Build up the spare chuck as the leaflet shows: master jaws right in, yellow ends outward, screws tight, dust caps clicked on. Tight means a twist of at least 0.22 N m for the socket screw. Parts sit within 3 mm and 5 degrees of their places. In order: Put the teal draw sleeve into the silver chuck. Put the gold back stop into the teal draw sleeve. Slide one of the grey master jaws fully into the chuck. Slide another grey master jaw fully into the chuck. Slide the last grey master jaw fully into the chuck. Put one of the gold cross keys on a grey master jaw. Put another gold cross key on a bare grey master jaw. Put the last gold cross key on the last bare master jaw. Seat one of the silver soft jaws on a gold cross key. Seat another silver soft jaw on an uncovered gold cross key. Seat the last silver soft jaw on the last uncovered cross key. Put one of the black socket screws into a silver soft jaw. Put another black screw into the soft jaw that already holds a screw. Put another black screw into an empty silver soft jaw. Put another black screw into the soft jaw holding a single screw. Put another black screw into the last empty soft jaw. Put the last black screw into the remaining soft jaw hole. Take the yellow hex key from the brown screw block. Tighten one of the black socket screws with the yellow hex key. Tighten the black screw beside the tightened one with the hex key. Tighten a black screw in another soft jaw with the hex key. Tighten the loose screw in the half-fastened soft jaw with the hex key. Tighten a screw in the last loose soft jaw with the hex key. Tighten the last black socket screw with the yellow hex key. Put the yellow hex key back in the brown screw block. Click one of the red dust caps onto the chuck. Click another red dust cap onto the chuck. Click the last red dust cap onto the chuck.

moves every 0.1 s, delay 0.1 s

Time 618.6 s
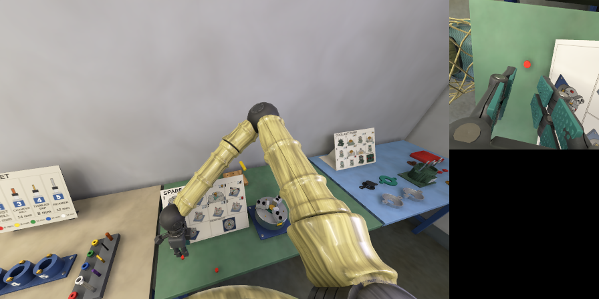C534 R455682326500600500493500600034e536555382

R500516500
R500507499
hold
R500500500
hold
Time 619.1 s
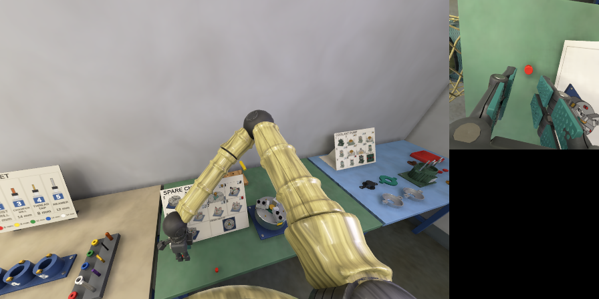C534 R455690326500600500491500600034e533561383

R499503500
R498509501
R497515501
R498519501
R499518501
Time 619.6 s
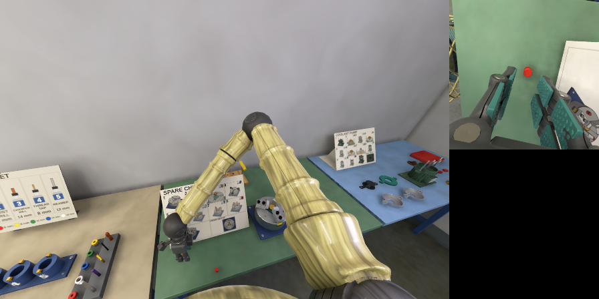C534 R454693327500600500491500600034e532563383

R500515500
R500510500
hold
hold
hold
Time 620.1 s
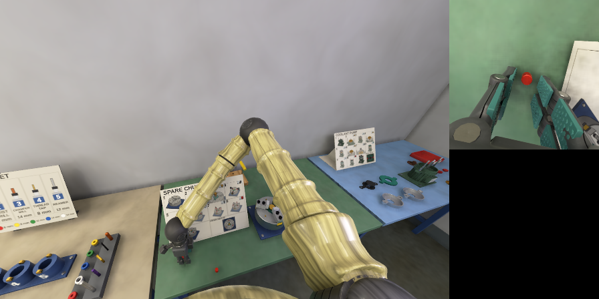C534 R454700327500600500491500600034e530568383

R499500499500501500466
hold
hold
hold
hold
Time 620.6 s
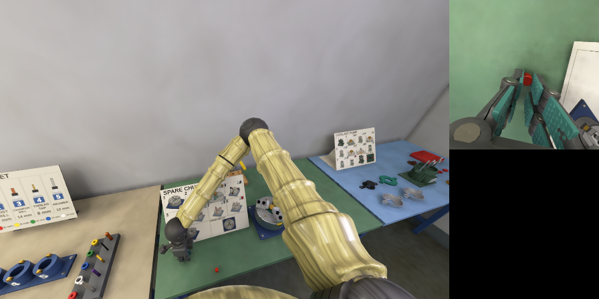C534 R454700327500600500492500600014e530569383

hold
R500499500
hold
R500494500
R500486500
R502474501500504500500
R505461502500509499500e519475500
